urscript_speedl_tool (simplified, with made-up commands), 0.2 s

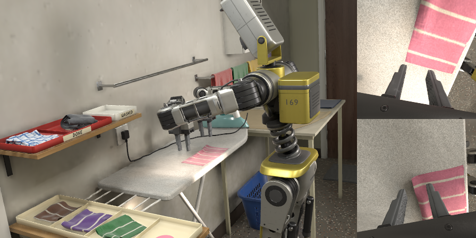R 82 564 1946, 5 100 -3, 84 -6 -53, 35. L -32 563 1751, 5 100 -3, 84 -6 -53, 35. Base. Camera 1513, -2 24 97, 99 10 0

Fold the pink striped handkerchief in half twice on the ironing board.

right: speedl(in_tool([-0.022, 0.015, -0.026, 0.16, -0.03, -0.47]), a=5)
right: rq_move(174)
left: speedl(in_tool([0.018, 0.070, -0.012, 0.29, 0.09, -0.47]), a=5)
left: rq_move(174)
set_base([0.000, 0.000, 0.00])
